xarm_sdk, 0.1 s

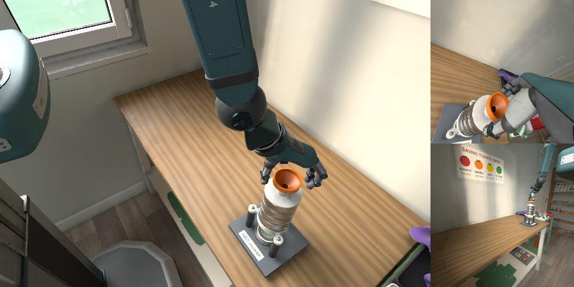R 534 -220 280, 1 0 -100, 89 -45 1, 78, tips 15 1 125, 21 93 126, 4 94 125. Camera 259 -436 718, 30 62 -72, 90 -43 0
arm.set_servo_cartesian([533.8, -219.7, 279.7, 179.7, -0.1, 63.4])
arm.set_gripper_position(692)
arm.move_thumb(15.4, 0.6, 124.5)
arm.move_index(21.0, 93.5, 125.8)
arm.move_middle(4.2, 93.9, 125.2)

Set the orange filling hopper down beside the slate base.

arm.set_servo_cartesian([533.8, -218.5, 280.5, 180.4, -0.2, 63.3])
arm.set_gripper_position(633)
arm.move_thumb(15.4, 4.6, 124.5)
arm.move_index(21.0, 90.5, 125.8)
arm.move_middle(4.2, 88.9, 125.2)
